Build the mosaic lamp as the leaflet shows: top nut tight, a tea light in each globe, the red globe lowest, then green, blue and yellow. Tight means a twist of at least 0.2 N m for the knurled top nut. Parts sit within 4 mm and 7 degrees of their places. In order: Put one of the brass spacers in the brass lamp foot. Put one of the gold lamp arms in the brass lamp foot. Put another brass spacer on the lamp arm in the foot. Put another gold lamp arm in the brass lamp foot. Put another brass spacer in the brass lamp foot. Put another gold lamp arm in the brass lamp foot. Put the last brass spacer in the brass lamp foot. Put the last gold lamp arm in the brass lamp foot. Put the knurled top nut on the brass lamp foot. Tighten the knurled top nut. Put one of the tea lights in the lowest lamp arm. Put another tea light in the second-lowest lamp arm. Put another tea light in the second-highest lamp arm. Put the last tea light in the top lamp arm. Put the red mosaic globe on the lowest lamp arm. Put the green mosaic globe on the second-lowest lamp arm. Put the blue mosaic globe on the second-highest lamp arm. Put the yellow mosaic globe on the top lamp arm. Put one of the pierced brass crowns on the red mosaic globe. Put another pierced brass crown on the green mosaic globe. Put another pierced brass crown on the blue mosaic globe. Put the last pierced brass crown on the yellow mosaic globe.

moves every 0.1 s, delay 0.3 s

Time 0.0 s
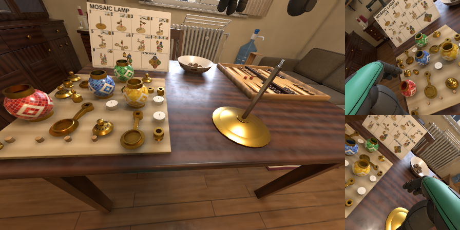C542 R524496297500600500482500598096t515488623i521606624m504606625r487607622l472604602e596499273 L437498286500600500518500402096t515512623i521394624m504394625r487393622l472396602e387507231 E488515

hold
R500497499 L500497499
R500491497501500500500e500492497 L501490498501500500500e501492498
R501483496e501484495 L501482496e501484495
R501476495e501478494 L501476495e502478494
R501473496e499477495 L501473496e503477496
R500471499500500500500e496477497 L500471499500500500500e506477499
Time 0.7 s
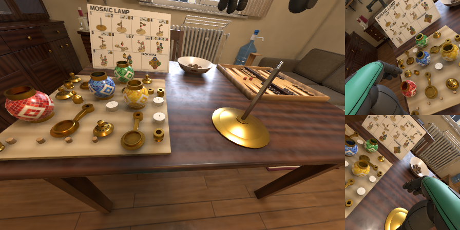C541 R524495297500600501482499598096t515488623i521606624m504606625r487607622l472604602e596500273 L437497286500600500518500402096t515512623i521394624m504394625r487393622l472396602e387508232 E488515

R500474501e496479497 L500475501e505479499
R500480501e498482497 L500480501e503482498
R500481500e499483497 L500481500e503483497
R500480499501500500500e499482496 L500480500e503482497
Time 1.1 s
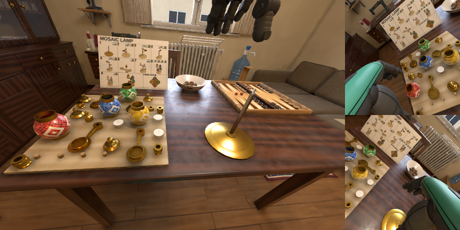C537 R522499304499600501481499598096t515488623i521606624m504606625r487607622l472604602e593506280 L436501292500600501519501402096t515512623i521394624m504394625r487393622l472396602e387514237 E488515

R500482500e499484496 L500482500e502483497
R500485500e499486497 L500485500e502485496
R500484501e499485497 L500484500e502485498
R500480501e498482496 L500480501e504482497
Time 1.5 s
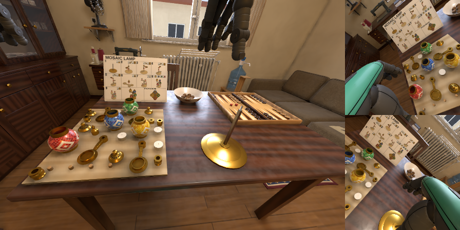C533 R521503311499600502481498598096t515488623i521606624m504606625r487607622l472604602e591510285 L434506299500600501519501402096t515512623i521394624m504394625r487393622l472396602e388518242 E488515

R500480500500500500500e499482496 L500481500e503481496
R500482500e498483496 L500482500e504483497
R499481501e498482496 L500481501e504482498
R499483502499500500500e498484497 L499483502e505485499
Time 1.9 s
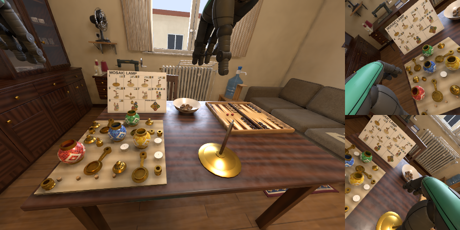C530 R520507316500600502481498598096t515488623i521606624m504606625r487607622l472604602e590515289 L433509304500600501520501402096t515512623i521394624m504394625r487393622l472396602e388523246 E488515

R500485502e499485496 L499486502e504485498
R500489502e502486495 L500489502499500500500e502486495
R500496502 L500495502
R500499501500500500500 L500499501
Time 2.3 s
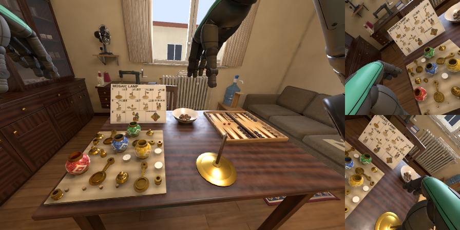C527 R518512323500600500480500598096t515488623i521606624m504606625r487607622l472604602e587520293 L432514310500600501520501402096t515512623i521394624m504394625r487393622l472396602e389528251 E488515

hold
hold
hold
hold
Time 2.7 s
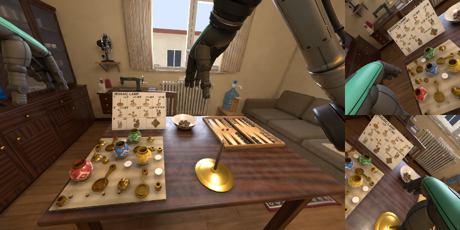C526 R517516326500600500481500598096t515488623i521606624m504606625r487607622l472604602e587522295 L431519313500600500520499402096t515512623i521394624m504394625r487393622l472396602e389530252 E488515

B502496496
B506487484
B512475468
B517463454
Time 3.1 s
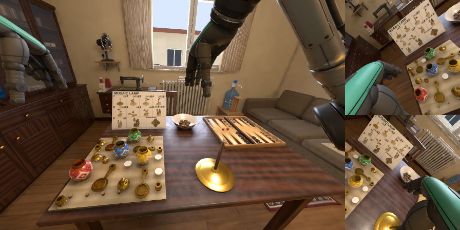C526 R517515326500600500481500598096t515488623i521606624m504606625r487607622l472604602e587522295 L431518313500600500520500402096t515512623i521394624m504394625r487393622l472396602e389530252 E488515

B521453443
B523446435
L503498500 B524443430
B524444431
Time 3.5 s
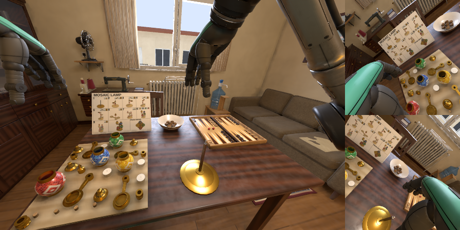C526 R517515326500600500481500598096t515488623i521606624m504606625r487607622l472604602e584522295 L431518313501600500520500402096t515512623i521394624m504394625r487393622l472396602e387530248 E488515

B523448436
R499499498 B520455444
B516464456
B511477472
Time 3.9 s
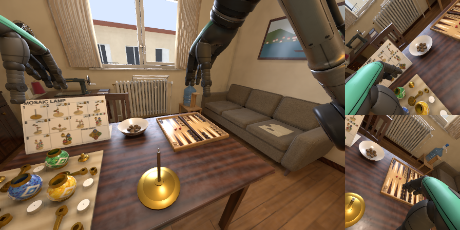C526 R517516326499600500481500598096t515488623i521606624m504606625r487607622l472604602e587522294 L431518313500600500520500402096t515512623i521394624m504394625r487393622l472396602e388530252 E488515

B505490488
hold
hold
hold
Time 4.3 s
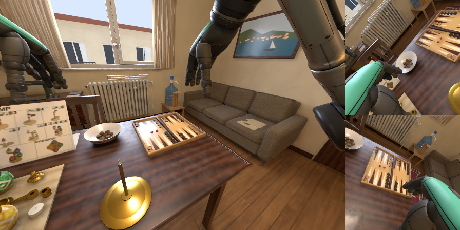C526 R517516326499600500481500598096t515488623i521606624m504606625r487607622l472604602e586522294 L431518313499600499520499402096t515512623i521394624m504394625r487393622l472396602e387530251 E488515

hold
hold
hold
hold
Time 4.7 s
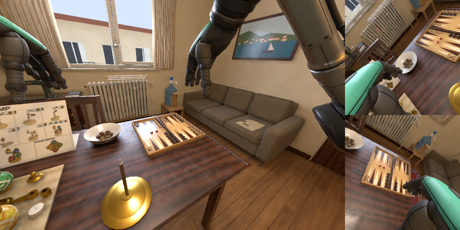C526 R517516326500600500481500598096t515488623i521606624m504606625r487607622l472604602e587522295 L431518313500600500520500402096t515512623i521394624m504394625r487393622l472396602e389530252 E488515

E502501
E518508
E547522
E582538
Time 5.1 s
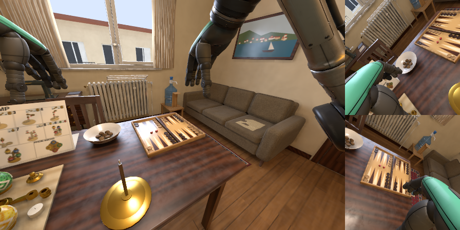C526 R517515326500600500481500598096t515488623i521606624m504606625r487607622l472604602e587522295 L431518313500600500520500402096t515512623i521394624m504394625r487393622l472396602e389530252 E488515

E611552
E627560
E627560
E609552
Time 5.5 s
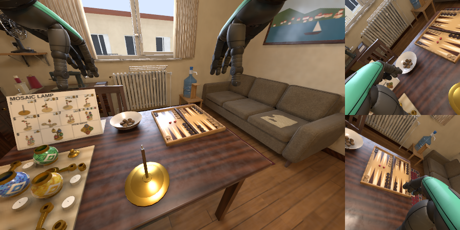C532 R538513321500600500501500600096t515488623i521606624m504606625r487607622l472604602e599520276 L451516326500600500499500400096t515512623i521394624m504394625r487393622l472396602e397528275 E500520

E577537
hold
hold
hold
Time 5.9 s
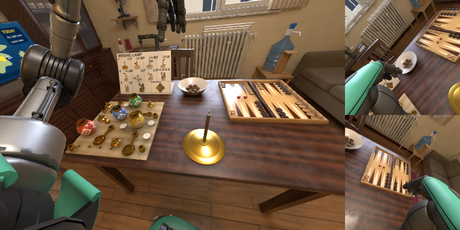C544 R579509293500600500549500587096t515488623i521606624m504606625r487607622l472604602e612515224 L506511340500600500451500413096t515512623i521394624m504394625r487393622l472396602e434523321 E530534

hold
hold
hold
hold
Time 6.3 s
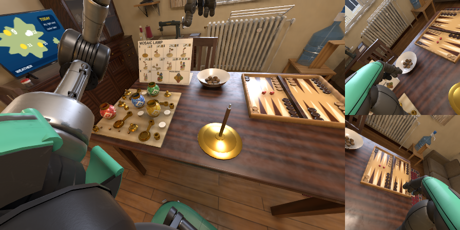C546 R585508286500600500558500582096t515488623i521606624m504606625r487607622l472604602e611514214 L517510340500600500443500418096t515512623i521394624m504394625r487393622l472396602e443522328 E535537

hold
Li501500500r500508501l500501501
Li502500500m501500500r500538496l502520507
Li502500500m502500500r502562471l505552498
Lr502551451l507561471
Lr503523453l505538452
Ll502511465
Ll500499484
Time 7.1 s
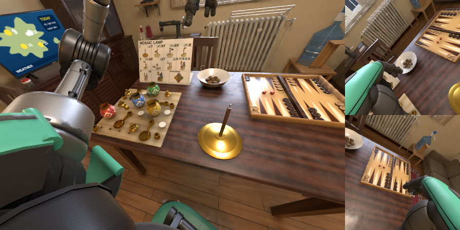C546 R585508286500600500558500582096t515488623i521606624m504606625r487607622l472604602e611514214 L517510339500600500443500418096t515512623i523395624m505394625r488449603l475438606e443522328 E535537

R500500500 Lr500500498
R503503499501498500500 L497505503500501500500t500495501i500509501m500506500r500500499
R507507499502495501500e506506485 L493513508500502500500t500489501i500514501m500511500l500500499e483506498
R511512498503492502500 L488525514500503500500t500488501i500513500m500512500
